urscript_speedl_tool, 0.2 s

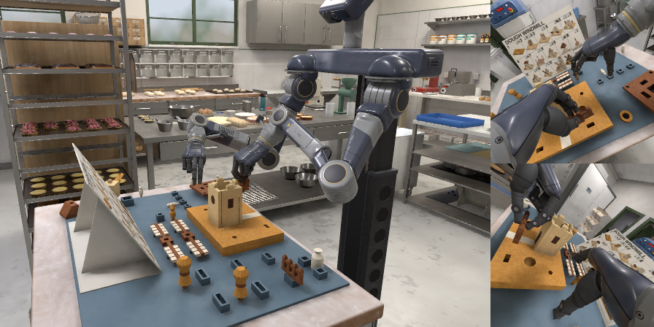R -156 425 1223, 1 95 -31, 5 -31 -95, 96, tips 15 -12 123, 23 106 124, 6 106 125, -10 40 66, -21 39 60. L -5 400 1187, -12 97 22, 89 0 46, 4, tips 15 -36 124, 24 -55 125, 7 -55 125, -10 -43 56, -22 -41 51. Base. Camera 1448, 0 28 96, 100 -1 0

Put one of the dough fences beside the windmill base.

speedl(in_tool([0.000, 0.000, 0.000, 0.00, 0.00, 0.00]), a=5) # right
rq_move(0) # right
set_thumb([0.000, 0.000, 0.000]) # right
set_index([0.000, 0.000, 0.000]) # right
set_middle([0.000, 0.000, 0.000]) # right
set_ring([0.000, 0.000, 0.000]) # right
set_little([0.000, 0.000, 0.000]) # right
speedl(in_tool([0.022, 0.018, 0.166, 0.00, 0.00, 0.00]), a=5) # left
rq_move(255) # left
set_thumb([0.000, 0.000, 0.000]) # left
set_index([0.000, 0.000, 0.000]) # left
set_middle([0.000, 0.000, 0.000]) # left
set_ring([0.000, 0.000, 0.000]) # left
set_little([0.000, 0.000, 0.000]) # left
set_base([0.000, 0.000, 0.00])
